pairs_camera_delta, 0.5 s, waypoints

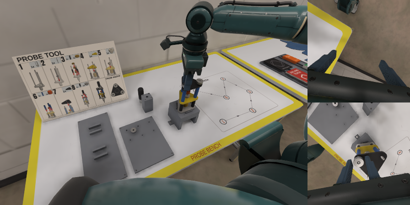R 116 -68 507, 0 70 72, 5 -72 70, 32. L -433 280 267, 0 70 72, -74 49 -47, 110. Base. Head -26 46. Camera 1354, 0 -70 -72

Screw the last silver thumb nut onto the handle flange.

R: position x=-5 y=-18 z=-20 rotation rx=+0.0 ry=+0.1 rz=+0.0 | base forward=+0 left=+0 turn_left=+0.0
